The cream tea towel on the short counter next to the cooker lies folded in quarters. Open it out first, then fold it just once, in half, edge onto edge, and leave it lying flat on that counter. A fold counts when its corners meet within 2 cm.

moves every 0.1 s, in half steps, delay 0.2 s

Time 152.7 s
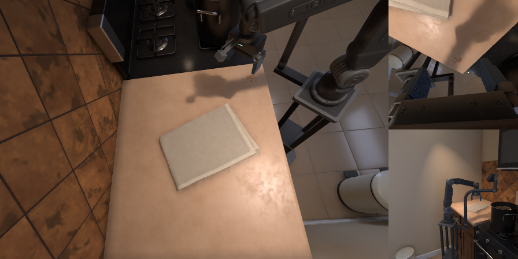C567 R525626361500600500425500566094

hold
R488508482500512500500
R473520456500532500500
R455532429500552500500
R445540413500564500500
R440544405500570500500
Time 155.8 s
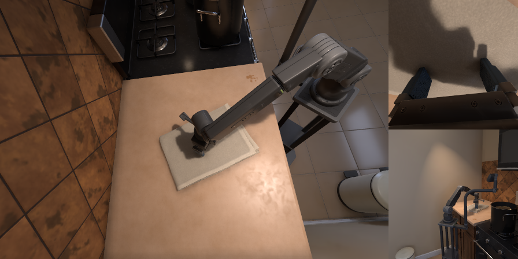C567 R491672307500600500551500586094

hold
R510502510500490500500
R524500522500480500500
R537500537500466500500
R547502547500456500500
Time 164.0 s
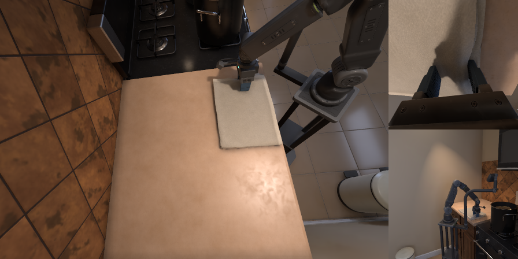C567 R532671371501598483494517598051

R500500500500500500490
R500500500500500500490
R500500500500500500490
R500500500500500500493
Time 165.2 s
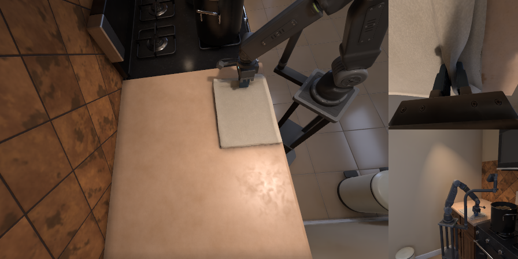C567 R532671371501598482494518598012

R500500500500500500495
R500500500500500500495
hold
hold
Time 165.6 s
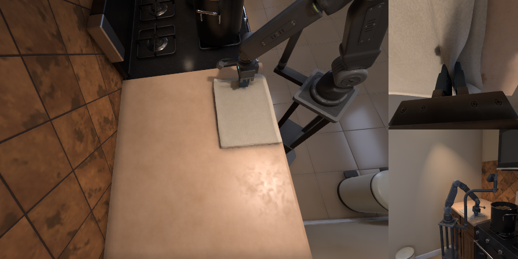C567 R532671371501598482494518598008

R500496500
R500488498
R500478496
R500464492
R500446486
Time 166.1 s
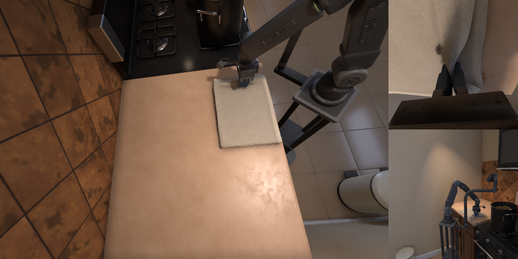C567 R532670370501598482494518598008

R500450486
R500474492
hold
hold
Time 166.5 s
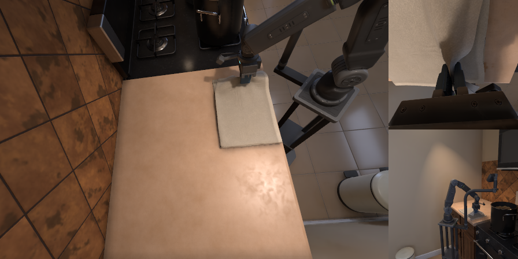C567 R532661368501598482494518598008

R500500502
hold
R500500500502500500500
R500500500
R500500508
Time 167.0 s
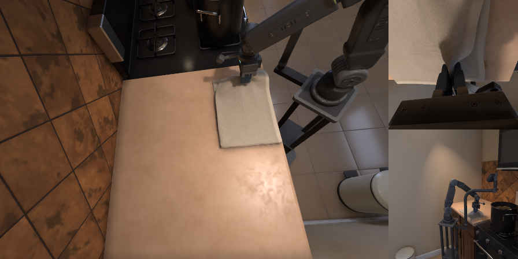C567 R532660368501598482494518598008

R500500520502500500500
R497500534504500500500
R495500548506498500500
R493500554508498500500
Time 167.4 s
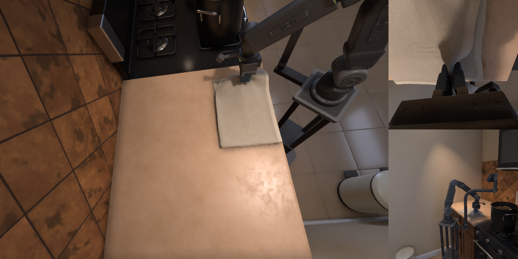C567 R532660370501599483494517598008

R493500552508500500500
R497500536
R500500516
hold
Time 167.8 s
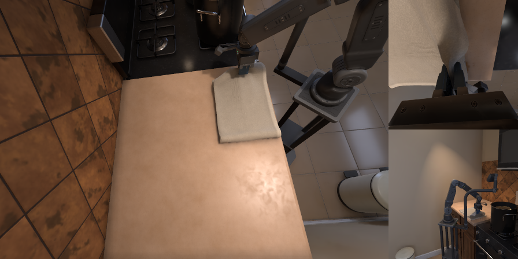C567 R530660380501599487494513599008

hold
hold
hold
hold
hold
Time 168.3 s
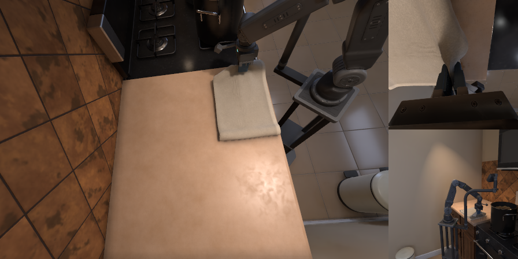C567 R530660382501599488494513599008

hold
R500474488
R500448472
R503428452
R505420434500500500500
R503420420
R503428412
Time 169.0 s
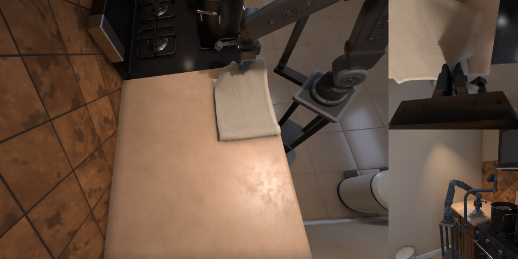C567 R531651376501599488494512599008

R506440406498500500500
R506448400
R506456396
R506462392
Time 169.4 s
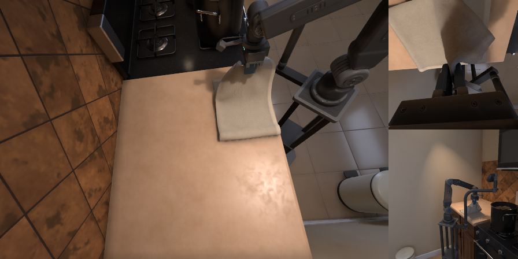C567 R532635358501599487494513599008

R506470390498500500500
R506474388
R506482386
R506488386498500498500
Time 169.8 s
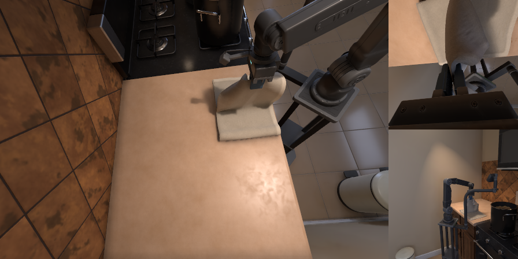C567 R533627336500599487494513599008

R506494386
R506500384498500500500
R504506384
R504510384498498500500
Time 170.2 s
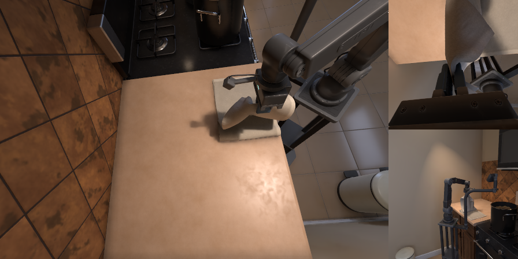C567 R535624312501599486494514599008

R506516386
R506522388498500500500
R504530388
R504536390498500500500
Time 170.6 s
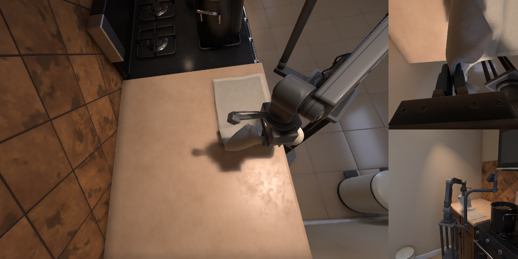C567 R536625288501599485494515599008

R506544394
R506550396498500500500
R504558400
R504564406498500500500
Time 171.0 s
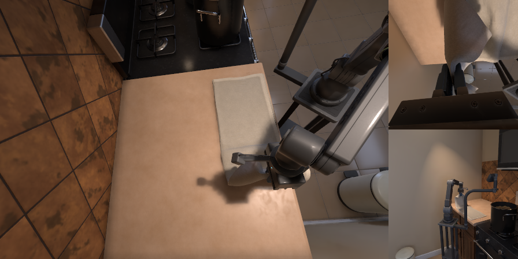C567 R537632265501599485494515599008

R503574414
R503582422
R503594436
R503598450
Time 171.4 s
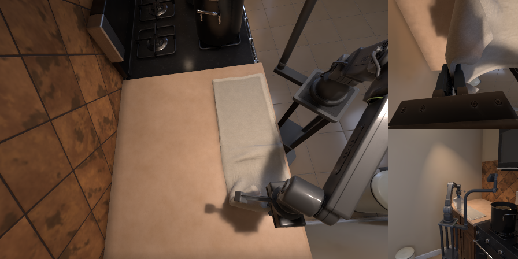C567 R538646245501599484494516599008

R501586468
R500564482
R500536494
R502512498498500500532
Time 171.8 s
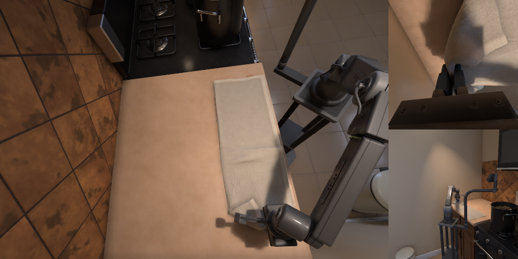C567 R539665234501599484494516599008

hold
R500496498
R500498494
R500496490
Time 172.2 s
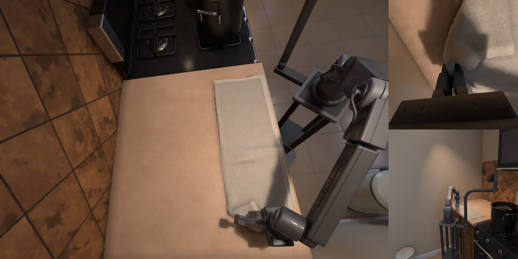C567 R539669233501598483494517598008

R500494486
R500494484
R500496480
R502496478
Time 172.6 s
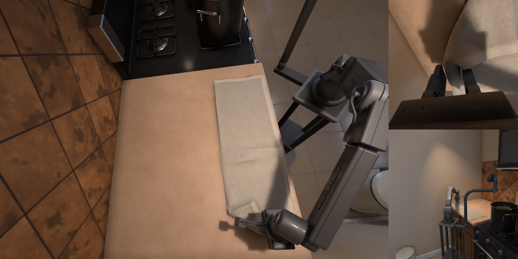C567 R539669231501599483494517598037

R502488480
R500480486
R500464494
R500454502
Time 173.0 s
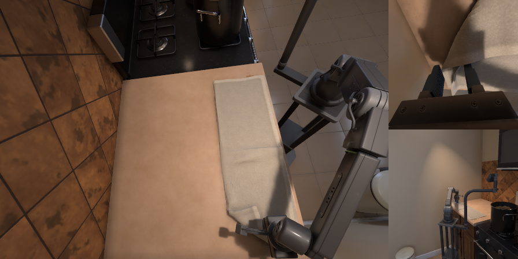C567 R540667227501599483494517598040

R500466504
hold
hold
R500500500
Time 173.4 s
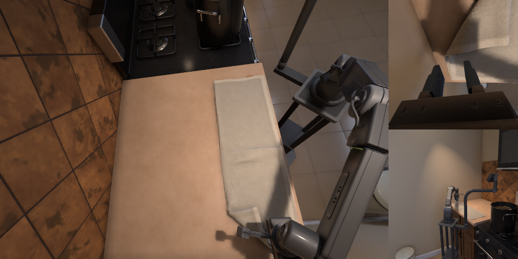C567 R540660227501599483494517598040

hold
R500498506
R497494536
R493488574502500500540
R490484606504500500540
R490484624506500500540
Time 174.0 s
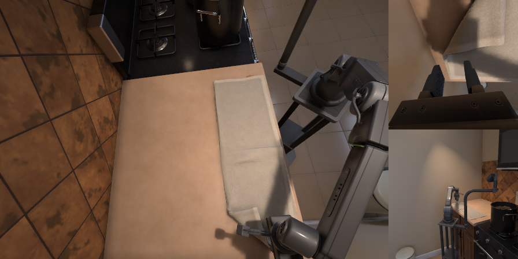C567 R539659230501599483494517598040

R490486632506500502540
R490490634506500502540
R490492634508500500536
R490492632508500500500
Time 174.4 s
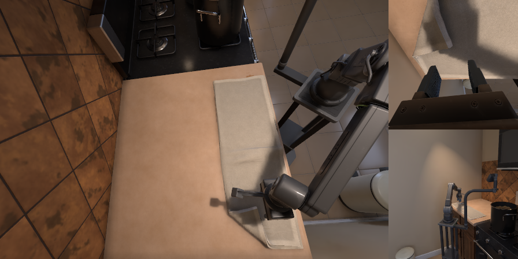C567 R537656254501599486494514599058

R490494632508500500500
R490498634508500500500
R490500634510500500500
R488500632510500500500
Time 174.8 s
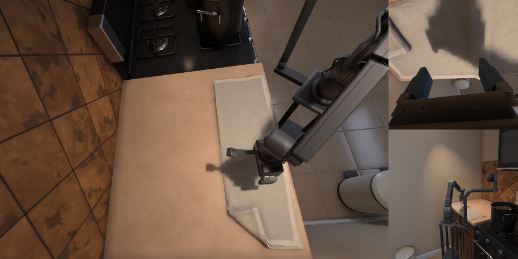C567 R535654282500600490494510599094

R488502632508500500500
R490506634506500500500
R490510634506500500500
R488514632506500500500
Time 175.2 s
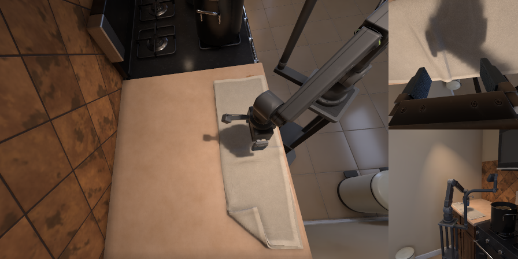C567 R533654310500600496494504600094

R488520632
R488528632504500500500
R488542626
R490554612
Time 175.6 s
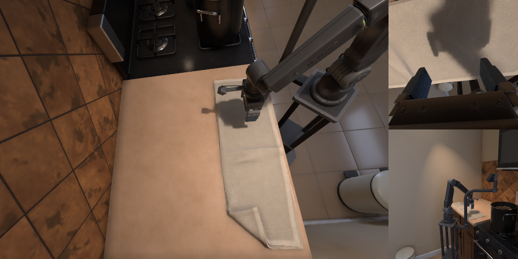C567 R531657338500600498494502600094

R493556578
R495550540
R496538514
R496526504
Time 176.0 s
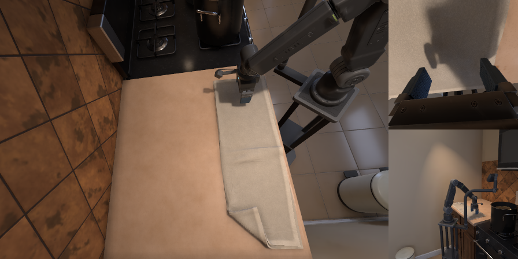C567 R529667360500600499494501600094

R498516500
R500508500
R500504500
hold
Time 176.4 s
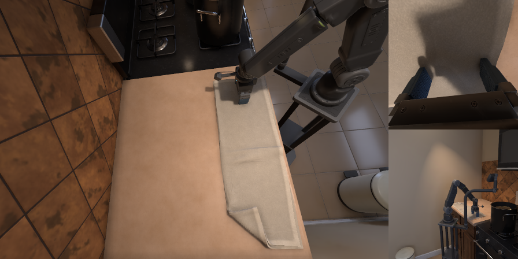C567 R529674362500600500494501600094

hold
R500502512
R498502526
R497502542
R497502552
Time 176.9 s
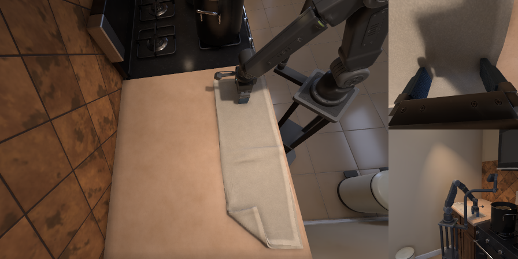C567 R529674364500600500494500600094

R497502558
R497502556
R497498536
R498492514
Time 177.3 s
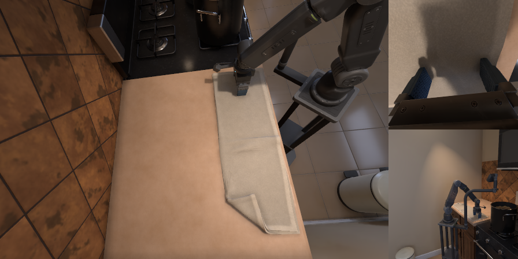C567 R528674374500600499494501600094

R500476502
R500462498
R500472496
R500490498
